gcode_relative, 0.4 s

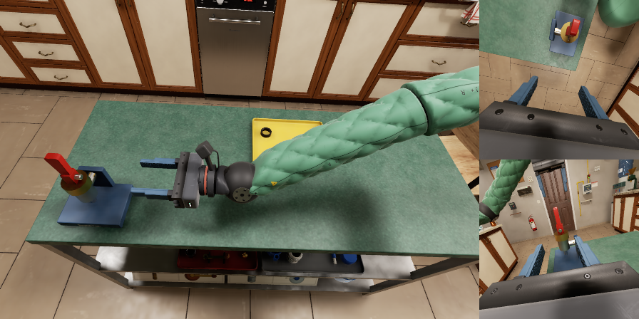R 582 346 166, 8 100 0, 100 -8 0, 59. L 611 604 283, 0 -1 -100, -100 8 0, 80. Camera 301 181 619, 58 -7 -81, -5 -100 5

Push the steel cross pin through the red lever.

T1 G91 G1 X-1.0 Y-15.4 Z1.7
T2 G91 G1 X3.0 Y22.6 Z0.6
